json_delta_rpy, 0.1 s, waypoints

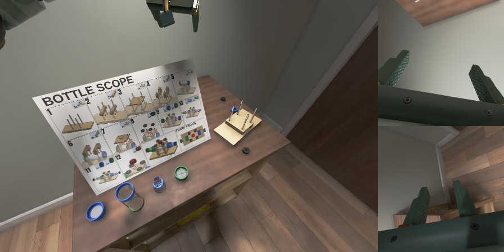R 417 -563 944, 74 -21 -64, -66 -41 -63, 38. L 721 63 1109, 67 -7 -74, 17 98 6, 96. Base. Head 3 48. Camera 215 4 1219, 67 3 -74, 5 -100 0

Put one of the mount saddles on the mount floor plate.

{"right": {"position": {"x": 0.0, "y": 0.7, "z": 0.3}, "rotation": {"roll": 0.1, "pitch": 0.4, "yaw": -0.2}}, "left": {"position": {"x": 23.6, "y": 48.0, "z": 0.5}, "rotation": {"roll": -13.4, "pitch": 4.8, "yaw": 8.0}, "grip": 0.58}, "base": {"forward": 0.1, "left": -0.1, "turn_left": 0.1}}
